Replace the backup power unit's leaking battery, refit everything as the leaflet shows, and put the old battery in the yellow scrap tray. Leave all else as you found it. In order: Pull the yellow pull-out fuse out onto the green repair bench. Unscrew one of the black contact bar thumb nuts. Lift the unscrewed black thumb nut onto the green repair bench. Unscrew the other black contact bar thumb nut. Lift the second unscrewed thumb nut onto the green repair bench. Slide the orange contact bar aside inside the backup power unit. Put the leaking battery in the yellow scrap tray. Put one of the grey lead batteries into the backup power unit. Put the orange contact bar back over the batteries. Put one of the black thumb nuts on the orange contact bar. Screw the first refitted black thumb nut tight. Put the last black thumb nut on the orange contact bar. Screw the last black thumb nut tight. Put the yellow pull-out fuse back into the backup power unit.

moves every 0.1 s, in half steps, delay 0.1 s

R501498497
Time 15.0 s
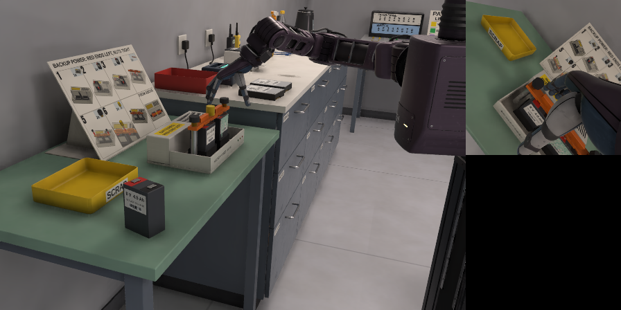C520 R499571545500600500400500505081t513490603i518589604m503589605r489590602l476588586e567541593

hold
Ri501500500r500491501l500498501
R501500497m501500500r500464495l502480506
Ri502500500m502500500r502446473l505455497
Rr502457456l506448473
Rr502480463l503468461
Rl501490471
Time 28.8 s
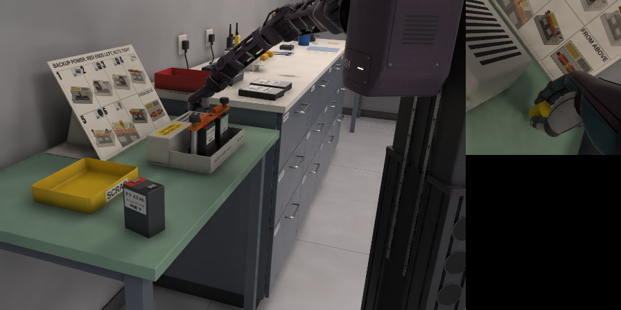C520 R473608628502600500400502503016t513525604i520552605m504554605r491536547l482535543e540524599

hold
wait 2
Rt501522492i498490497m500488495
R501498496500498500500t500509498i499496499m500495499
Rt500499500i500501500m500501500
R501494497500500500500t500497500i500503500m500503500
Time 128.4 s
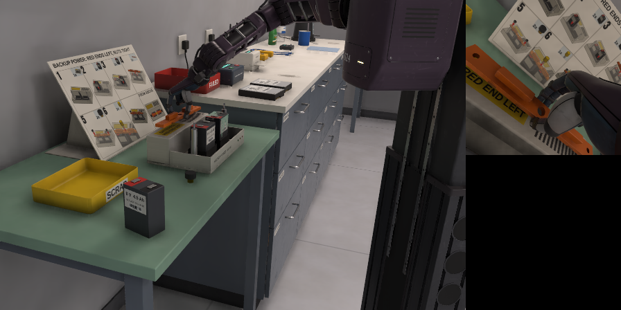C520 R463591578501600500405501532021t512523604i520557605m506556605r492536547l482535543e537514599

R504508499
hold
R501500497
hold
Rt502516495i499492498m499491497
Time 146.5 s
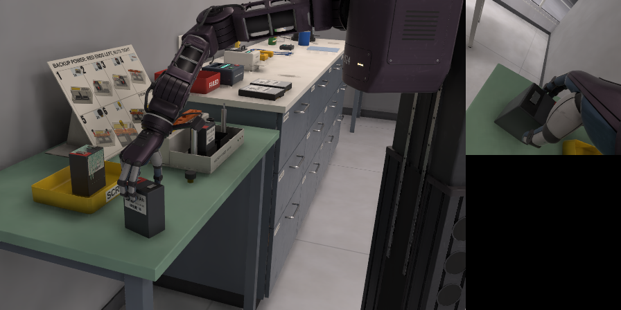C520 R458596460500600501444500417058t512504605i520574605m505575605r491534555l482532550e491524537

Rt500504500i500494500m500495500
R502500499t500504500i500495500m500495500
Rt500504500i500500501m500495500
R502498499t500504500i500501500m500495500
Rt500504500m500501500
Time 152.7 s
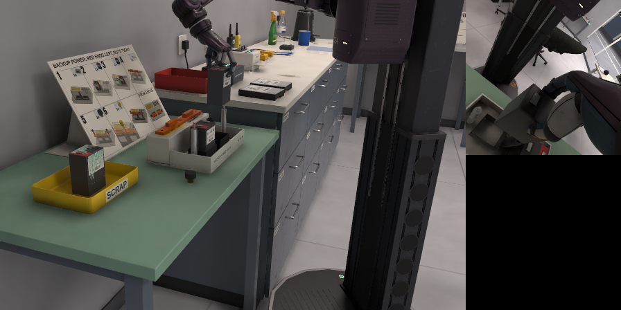C520 R491558579500600500595500468041t511513605i519567605m505567605r492536547l482535542e504494634

hold
hold
hold
hold
hold
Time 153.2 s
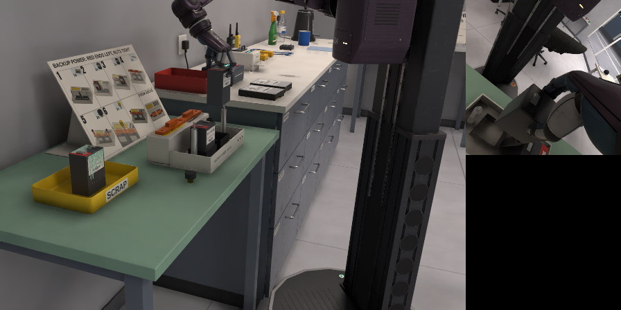C520 R491559579500600500595500468041t511513605i519567605m505567605r492536547l482535542e505494634

hold
hold
hold
R502510506
R500528511
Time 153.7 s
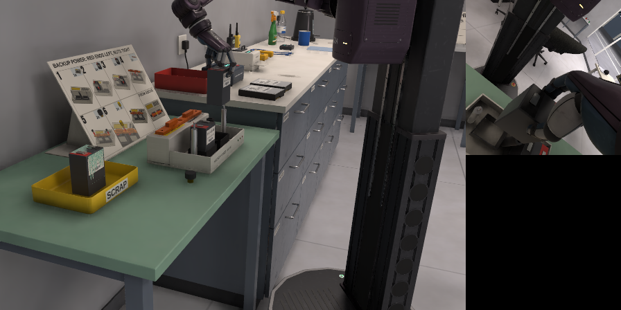C520 R491559579500600500595500468041t511513605i519567605m505567605r492536547l482535542e505494634

R499538515500502500500e499522504
R501540515e499520504
R503542508e497522499
R504544499e495524493
R505552496e492532490
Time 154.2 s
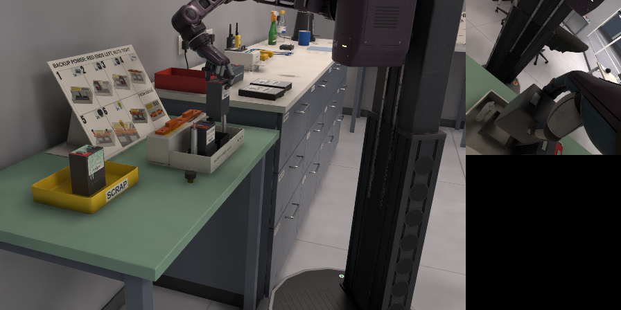C520 R490569582500600500595500468041t511513605i519567605m505567605r492536547l482535542e504500635

R507552495t506543482i499478495r500501500e495530491
R506542498e495526491
R504528499e499518496
R503510497
hold
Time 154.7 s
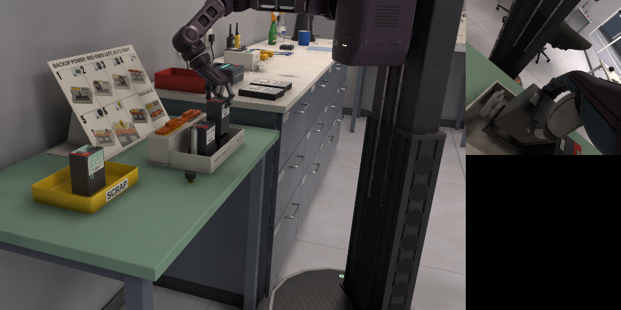C520 R491582582500600500595500468041t513513605i520567605m505566605r492536547l482535542e503507633

hold
hold
R502494499
R499496503
R496498506498500501500
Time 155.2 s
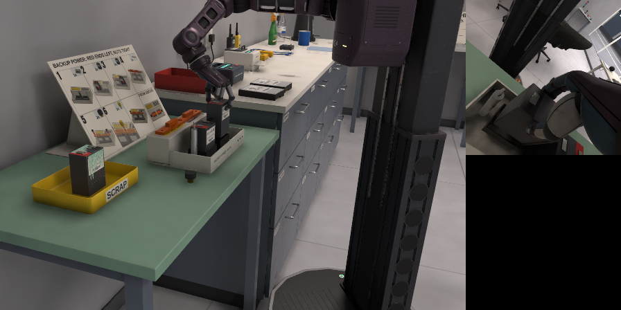C520 R491583582500600500595500468041t513513605i520567605m505566605r492536547l482535542e503508633

R496498506
R499500503
R502502499
R504504499
R504504499
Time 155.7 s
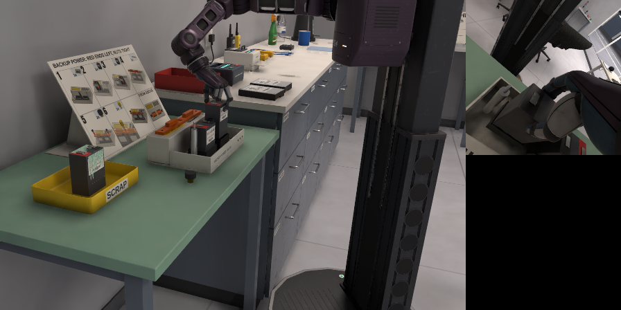C520 R490585583500600499595500468041t513513605i520567605m505566605r492536547l482535542e503509633

R504506499
R502508499
R502508499
R502504499
R502504499
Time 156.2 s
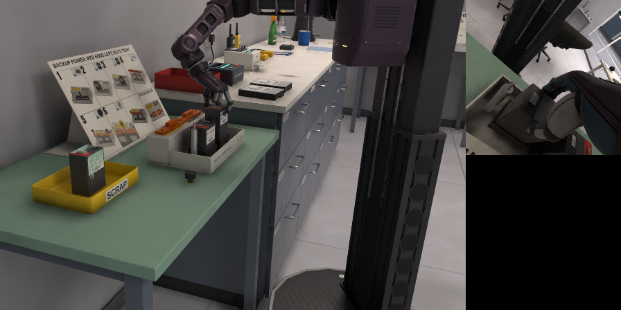C520 R490588583500600499595499468041t512513605i521567605m505567605r492536547l482535542e503511633

R502506499
R502506499
R502506499
R502506499
R503506497
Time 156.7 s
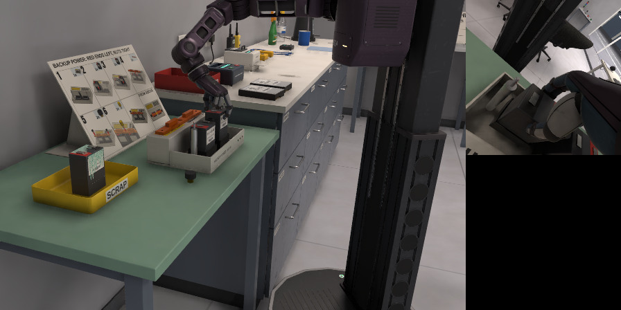C520 R490591583500600499595499468041t512513605i521567605m505567605r492536547l482535542e503513632

R503504497
R502504499
R502502499
R504500499e499496498
R504498499e499494498
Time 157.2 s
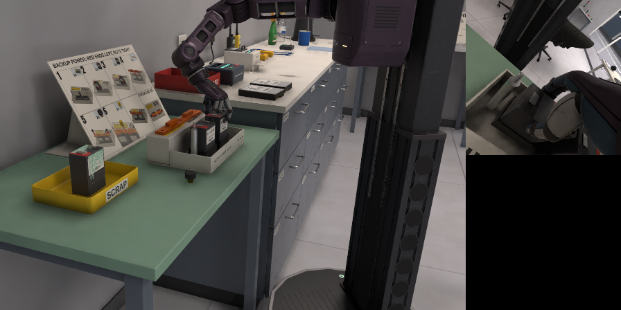C520 R490593583500600499595499468041t512513605i521567605m505567605r492536547l482535542e503515632

R503498501e501496502
R503500501e500502500
Re501498504
hold
hold
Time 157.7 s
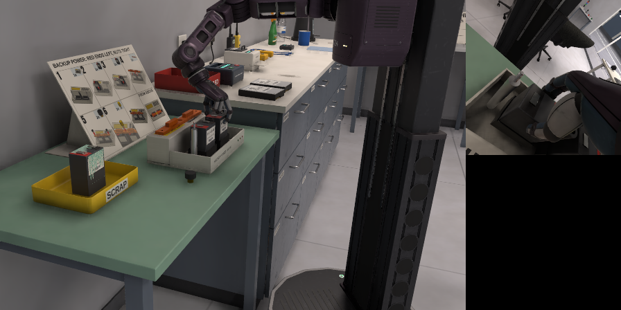C520 R490594583500600499595500468041t512513605i521567605m505567605r492536547l482535542e503515631

hold
R502494499
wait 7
R504500499t504532490i498484497m500483495
R504502499t501510499i499495500m500495499
R503502501t500499500i500501500m500501500
Rt500497500i500504500m500503500
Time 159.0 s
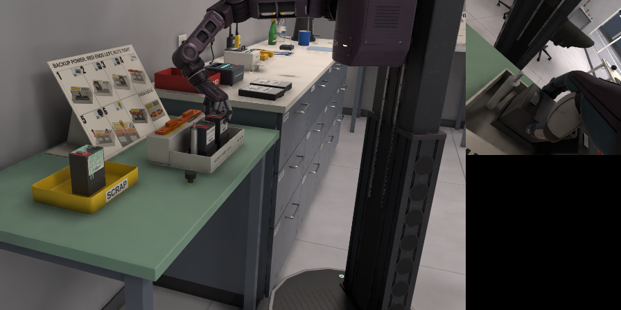C520 R490594583500600499595500468042t512513605i520567605m506567605r492536547l482535542e503515631

Rt500495499i500505500m500505500
R500498500t501483498i500517499m500516499r500500503l500499501
R501480497t501487500i500511500m500514500r500498505l500498504
R502460495500504500500t501493500i500504500m500505500r500497504l500499503
R501446496500514500500t500501500i500497500m500497500r500498504l501499505
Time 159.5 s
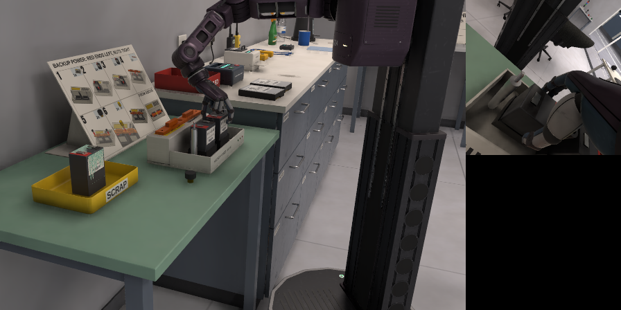C520 R490594583500600499595500468065t512501604i520579606m505578605r492536549l482534543e503514631

R495442498500530500500t500503500r500499504
R488450496500552500500r500501503l500500503
R484460491500570500500r500500502e518490557
R482468489500578500500l500500501e520496559
R480472492500580500500e520488552
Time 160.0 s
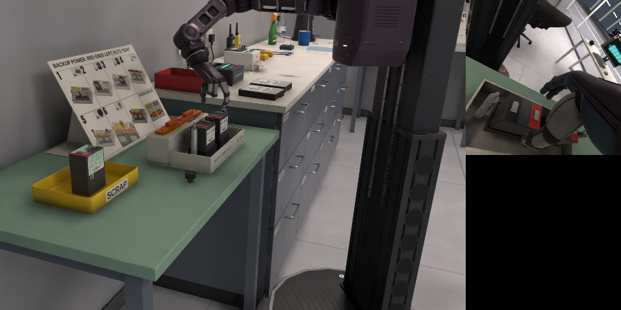C520 R487580582499600499577500436066t513500604i520578605m505578605r492534555l482533549e505508641

R478476491500582500500e520482544
R480480490500582500500e521480541
R482480489500582500500
R484480491498580501500e516462522
R486482490498576501500e512460511
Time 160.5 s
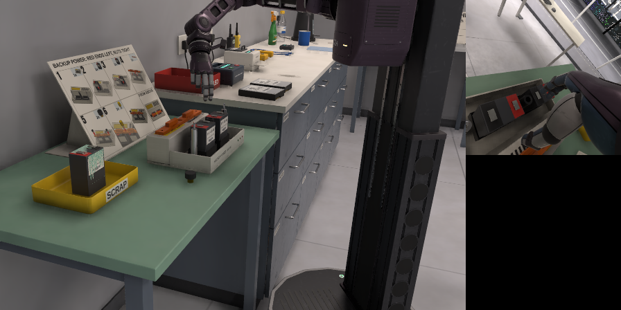C520 R481574580499600501514501401066t513500604i520578605m505578605r492534555l482533550e510503652

R488482489500568500500e504440486
R488482489500562500500e499420462
R491486493499554498500e501440468
R495488493499548498500e504490499
R492486494500550500500e502532523
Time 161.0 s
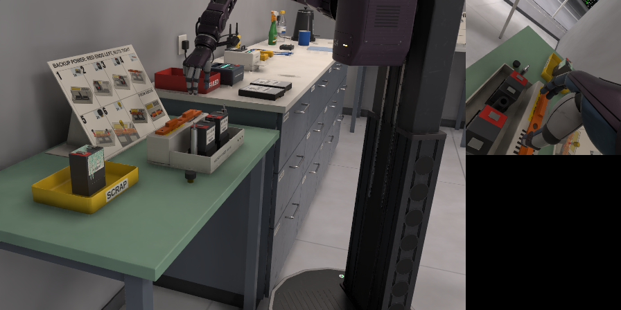C520 R477570579499600501456500410066t513500604i520578605m505578605r492534555l482533550e511487648

R485482495500562500500e497558529
R481480494500574500500e492550507
R478478493501582502500e485524480
R480478490501582502500e481502458
R480478490500580500500e479490446
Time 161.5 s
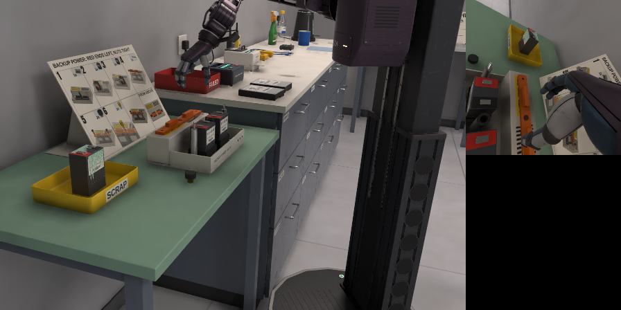C520 R473566578500600501413501451066t513500604i520578605m505578605r492534555l482533550e510497650

R478478491500578500500e480478437
R478476491500572500500e484464429
R480478490502562499500e493452426
R484480491503548501500e498452433
R487482492501536502500e501464449
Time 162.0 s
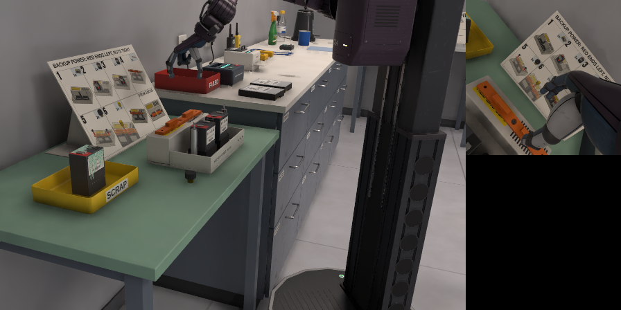C520 R467560576501600500401501515066t513500604i520578605m505578605r492534555l482533550e506490633

R494488494500520500500e502478470
hold
R502498499
hold
hold
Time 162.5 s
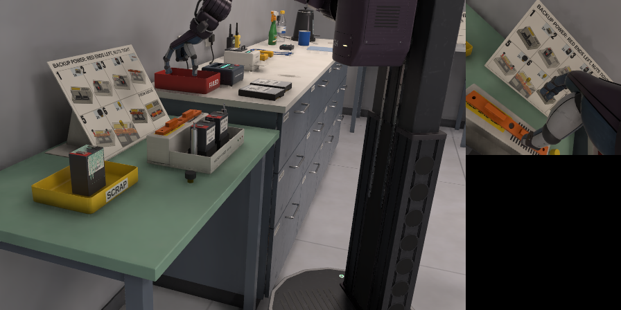C520 R465558575501600500405501531066t513500604i520578605m505578605r492534555l482533550e506485626

R503498497
hold
R501500496
hold
hold
hold
